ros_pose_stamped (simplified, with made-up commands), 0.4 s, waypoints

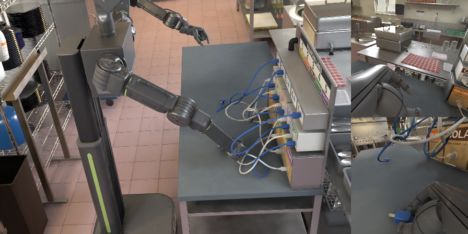R 503 -87 14, -54 47 -69, 66 76 0, 8, tips 13 25 105, 13 55 105, 5 36 62, -8 34 55, -18 33 50. L 446 365 332, 45 -54 -71, -76 -65 1, 15, tips 13 -20 104, 13 -59 105, 5 -36 63, -8 -34 55, -18 -33 50. Base. Camera 428 -1563 1178, -7 83 -55, 100 3 -9
right_pose: {position: {x: 0.5027, y: -0.0874, z: 0.0145}, orientation: {x: -0.321, y: -0.862, z: -0.139, w: 0.366}}
right_gripper: {position: 0.0084}
right_thumb: {thumb_x: 0.0130, thumb_y: 0.0246, thumb_z: 0.1046}
right_index: {index_x: 0.0132, index_y: 0.0549, index_z: 0.1055}
right_middle: {middle_x: 0.0052, middle_y: 0.0363, middle_z: 0.0624}
right_ring: {ring_x: -0.0084, ring_y: 0.0338, ring_z: 0.0553}
right_little: {little_x: -0.0181, little_y: 0.0327, little_z: 0.0498}
left_pose: {position: {x: 0.4459, y: 0.3648, z: 0.3322}, orientation: {x: 0.839, y: -0.388, z: 0.346, w: 0.164}}
left_gripper: {position: 0.0147}
left_thumb: {thumb_x: 0.0125, thumb_y: -0.0203, thumb_z: 0.1044}
left_index: {index_x: 0.0131, index_y: -0.0589, index_z: 0.1054}
left_middle: {middle_x: 0.0048, middle_y: -0.0361, middle_z: 0.0626}
left_ring: {ring_x: -0.0080, ring_y: -0.0343, ring_z: 0.0552}
left_little: {little_x: -0.0182, little_y: -0.0325, little_z: 0.0495}
base: {forward: 0.0000, left: 0.0000, turn_left: 0.000}

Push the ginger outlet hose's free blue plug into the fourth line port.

right_pose: {position: {x: 0.5034, y: -0.0878, z: 0.0151}, orientation: {x: -0.326, y: -0.862, z: -0.137, w: 0.363}}
right_gripper: {position: 0.0000}
right_thumb: {thumb_x: 0.0140, thumb_y: 0.0446, thumb_z: 0.0981}
right_index: {index_x: 0.0160, index_y: 0.0344, index_z: 0.0990}
right_middle: {middle_x: 0.0052, middle_y: 0.0363, middle_z: 0.0604}
right_ring: {ring_x: -0.0084, ring_y: 0.0338, ring_z: 0.0533}
right_little: {little_x: -0.0181, little_y: 0.0327, little_z: 0.0478}
left_pose: {position: {x: 0.4460, y: 0.3648, z: 0.3322}, orientation: {x: 0.839, y: -0.388, z: 0.346, w: 0.163}}
left_gripper: {position: 0.0149}
left_thumb: {thumb_x: 0.0132, thumb_y: -0.0203, thumb_z: 0.1044}
left_index: {index_x: 0.0130, index_y: -0.0589, index_z: 0.1054}
left_middle: {middle_x: 0.0047, middle_y: -0.0362, middle_z: 0.0627}
left_ring: {ring_x: -0.0080, ring_y: -0.0343, ring_z: 0.0553}
left_little: {little_x: -0.0180, little_y: -0.0325, little_z: 0.0494}
base: {forward: 0.0000, left: 0.0008, turn_left: 0.000}
